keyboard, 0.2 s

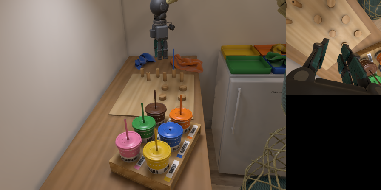R 63 363 1043, 0 100 0, 26 0 -97, 34. Camera 1438, -4 49 87, 100 8 0

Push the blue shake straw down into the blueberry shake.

> d13 w42
